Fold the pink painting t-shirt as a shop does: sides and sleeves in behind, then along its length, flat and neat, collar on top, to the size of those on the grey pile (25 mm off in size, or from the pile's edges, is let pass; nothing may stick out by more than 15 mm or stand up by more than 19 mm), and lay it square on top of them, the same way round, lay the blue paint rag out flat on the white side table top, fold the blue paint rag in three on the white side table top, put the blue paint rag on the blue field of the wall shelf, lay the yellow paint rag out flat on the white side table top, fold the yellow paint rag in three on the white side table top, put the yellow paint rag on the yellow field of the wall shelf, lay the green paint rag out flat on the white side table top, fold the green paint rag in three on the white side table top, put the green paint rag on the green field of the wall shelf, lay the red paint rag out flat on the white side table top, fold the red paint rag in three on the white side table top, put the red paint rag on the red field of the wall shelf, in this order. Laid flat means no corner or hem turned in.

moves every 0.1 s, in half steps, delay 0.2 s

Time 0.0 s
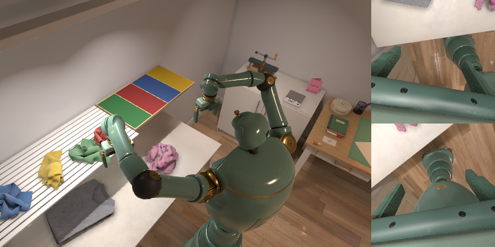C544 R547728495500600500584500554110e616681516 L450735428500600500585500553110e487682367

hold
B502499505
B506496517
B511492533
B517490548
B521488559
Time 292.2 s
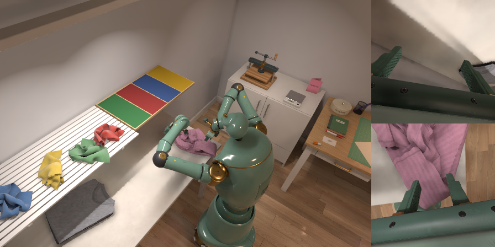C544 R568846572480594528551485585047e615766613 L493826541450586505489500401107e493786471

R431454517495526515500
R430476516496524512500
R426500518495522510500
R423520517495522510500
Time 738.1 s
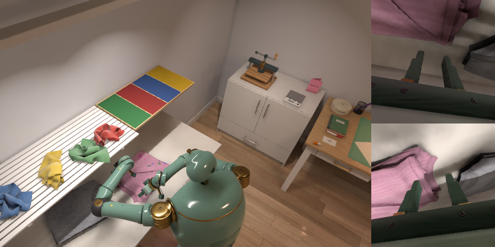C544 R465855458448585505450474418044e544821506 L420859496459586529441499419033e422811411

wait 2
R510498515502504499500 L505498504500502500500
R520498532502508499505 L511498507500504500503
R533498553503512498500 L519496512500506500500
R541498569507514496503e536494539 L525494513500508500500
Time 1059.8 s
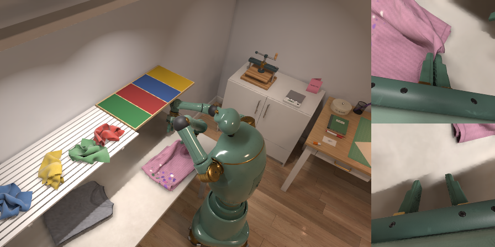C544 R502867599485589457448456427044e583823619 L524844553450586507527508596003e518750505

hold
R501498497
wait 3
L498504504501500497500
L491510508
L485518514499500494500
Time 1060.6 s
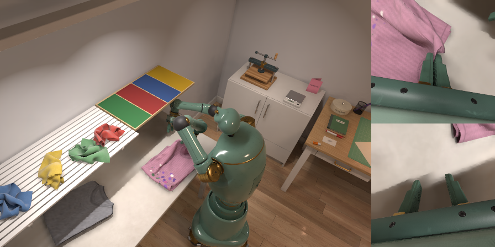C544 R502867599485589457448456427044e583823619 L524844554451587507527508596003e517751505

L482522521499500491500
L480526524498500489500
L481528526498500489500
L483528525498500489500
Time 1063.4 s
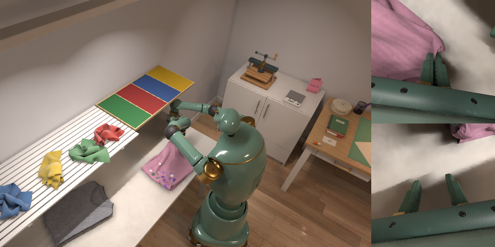C544 R502867599485589457448456427044e583823619 L512868574472596498519508598003e507779515

L501526506
L500522504503500501500
L502516503
hold
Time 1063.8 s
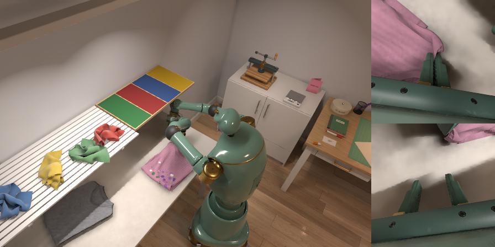C544 R502867599485589457448456427044e583823619 L512873575472596498519507598003e508783518

hold
hold
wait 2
L498502504500500500515
L498506508500500500525
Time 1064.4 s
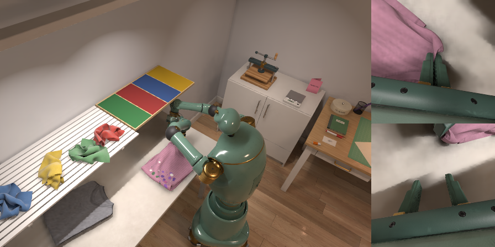C544 R502867599485589457448456427044e583823619 L512874575472596499519507598003e508783518

L501506513
L503502520500500500505
L506500529e510526515
R500498500501502502500 L508494535500500500506e510532515
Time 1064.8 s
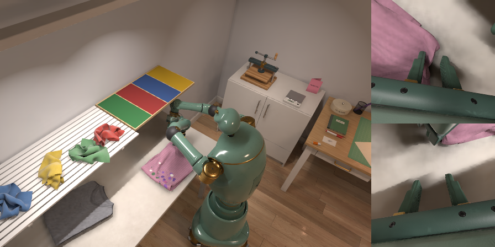C544 R502867599485589457448456427044e583823619 L512875579472596498519507598033e509786520

R499498503506504501500 L505470530
R498498504510508501505 L503448520501502502516
R497498507517514501500 L503452501504514502500
R496500509523518502500 L505470485505526504500
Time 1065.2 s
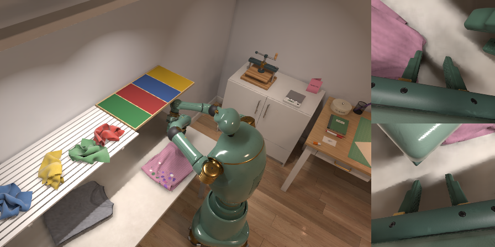C544 R501866600483590461446458427046e584823619 L513869585472596498520507598055e511787522

R496498512524520504500 L503476482505530504500
R497498514524522504500 L503478482507532503500
R497498514525520503500 L504478481507532503500
R497496514525520503500 L505478478505532504500
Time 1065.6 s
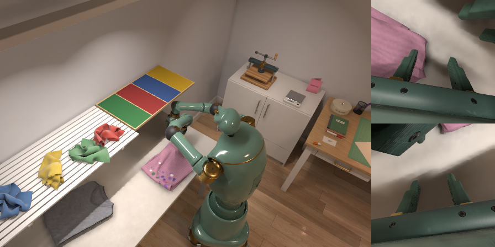C544 R501866602477595478437468429049e585822621 L514864582470595507537505593055e507783517

R498494515525520503505 L505480478505532504500
R500496514525520503504 L506480480507530503500
R498498515525520503500 L504478481508530505500
R497496514525522503500 L504478481506532506500
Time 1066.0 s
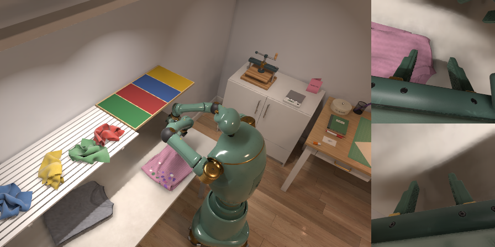C544 R500866606473596500427480435054e585820622 L515860578471594519559502581055e501779509

R498496513525522503500 L504480481505532504500
R498496513523518502500e484482493 L504480481505532504500
R499494510518514503505 L506478480505530504500
R500496507513510502500 L507478481505528504500
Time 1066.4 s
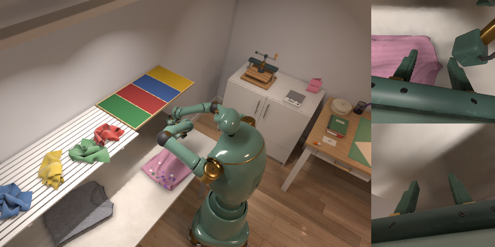C544 R499865609473593523418489444053e583817621 L515855573474591531577501564055e496777501

R502496503507506500497 L505486490504518502500
hold
hold
hold
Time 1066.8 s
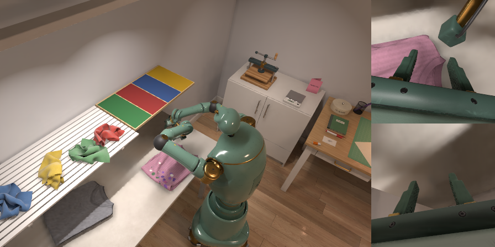C544 R499865611474591532414493449055e581815620 L516852570477590538586501550055e492777493

hold
hold
B499502504
B495509515
B488518530
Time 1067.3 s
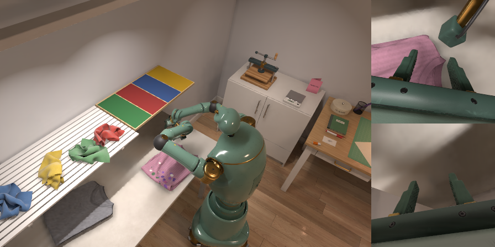C544 R499865610473591532414493449055e581815619 L516852570477590537586501551055e492777492

B482526545
R500496493 B478532557
B475536564
B472538568
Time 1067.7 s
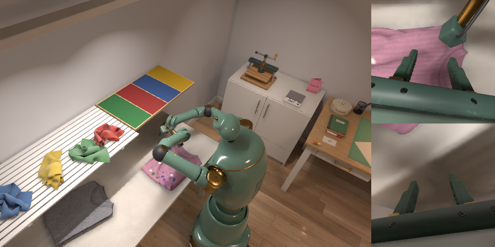C544 R485865581470591528422493438055e565815601 L507852543472590534579501562055e494777464

B472538568
B475536563
B478532555
B483524543
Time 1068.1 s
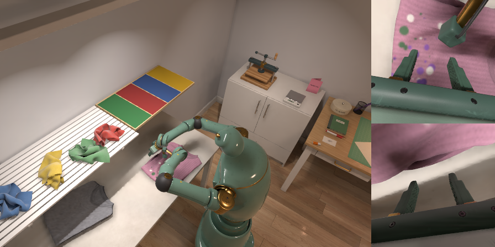C544 R472865532465591522436493424055e546815568 L501852500466590528565501576055e503777419

B489516529
B496507512
hold
hold
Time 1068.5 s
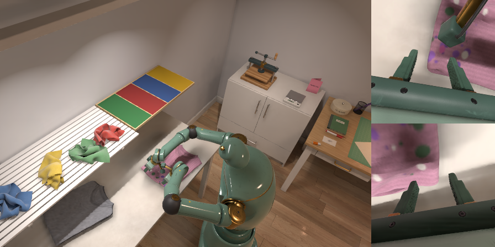C544 R469864510463591519443493418055e540815553 L501851480464590525558500582055e511777401

hold
hold
hold
hold
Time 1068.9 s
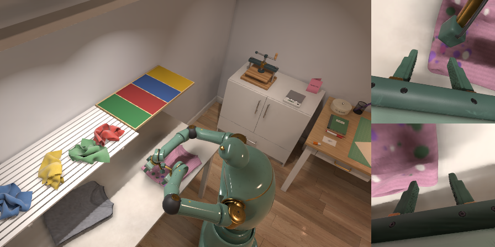C544 R469865510463591518443493418055e540815553 L501852481464590525558501582055e511777401

R496498505506502501503 L499508503504502502503
R491496508511504503511 L501518506507504503511
R484494512515506502500 L502530511510506505500
R483492518521508503506 L502538515514508508506
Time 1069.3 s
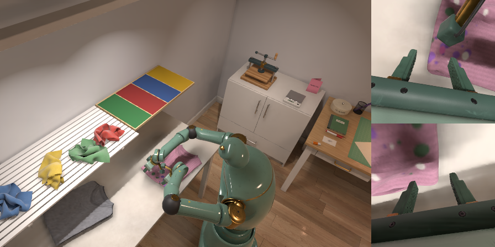C544 R468865511463590521442495419066e539815552 L501853482463589527559500581066e510778401

R484498517522508505500 L502542515516510507500
R485508514519508504500 L502544511515508505500
R490522511 L501542506509504504500
R498532504 L500544504
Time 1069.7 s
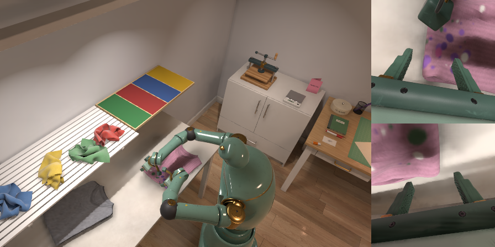C544 R464864515462585536437505422072e537813547 L501862485461584538564495577072e508787399

R501540502501500502500 L501546502
R502542499 L502544499
R501534497 L502534499
R502522499500500500489 L502522499500500500490
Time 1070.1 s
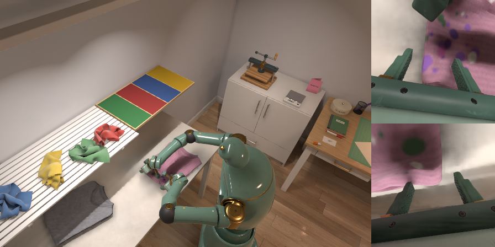C544 R463872516462584539436507423072e536817544 L501872485461583540564494576072e507797399

R507512503 L506512501
R509506506500500500489 L506504506500500500489
R508506509 L508504509
R506506510499500498490 L508504509498500501490
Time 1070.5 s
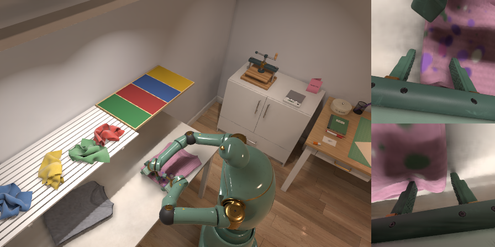C544 R464876516462583540436507423050e537820544 L502876486461583541564493576051e507801400

R508504514 L509504511
R507504512497500499490 L508504509497500499490
R507504512 L508504509499500498500e501494516
R509504511498500501490 L508504509499500498490
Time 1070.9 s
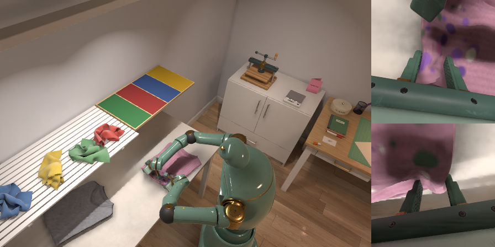C544 R465876518462583540436508423031e538820546 L503876488460582541565493576031e507802401

R509504511500500500490 L509502511497500499490
R507506512499502498490 L509504511498500501490
R508506514499502498490 L509504511500500500490
R510506513499500498493 L510504508499500498493
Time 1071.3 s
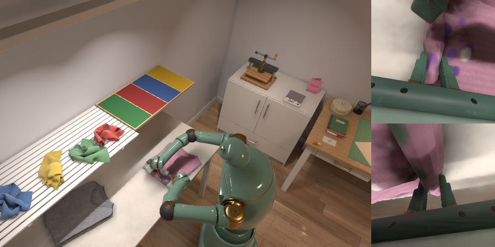C544 R467875520461583540437507423014e539820549 L504875490460582540564494576013e507800404

R508502509 L507500507
R503498505 L505496504
R501494502 L503494501
R501492502 L502492499
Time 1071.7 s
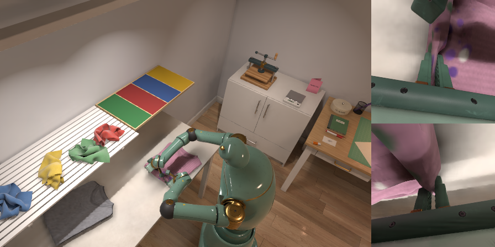C544 R468875521462584539437507423008e540819551 L506875491460582540564494576008e507801406

R501494502
hold
hold
hold
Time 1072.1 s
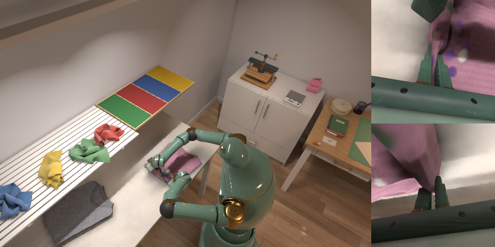C544 R468874522462584539436507423008e540819551 L506874491461583540564494576008e507800407

hold
hold
R501500497 L503500498
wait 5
R500492500499500503500 L498492497500502500500
R497484499499502503500 L496484493498502501500
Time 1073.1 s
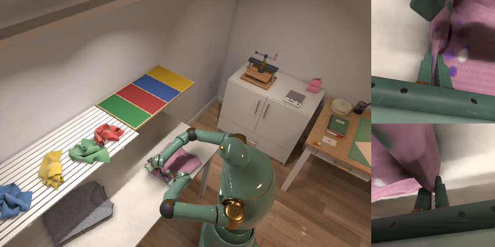C544 R468874521462584539436507423008e540819551 L506874491461583540564494576008e507800406

R492472498498504504500 L492472491498504504500
R490464495497504507500 L488464491496504505500
R491462496497504507500 L485462491496504505500
R491462496496504505500 L484464489496504505500
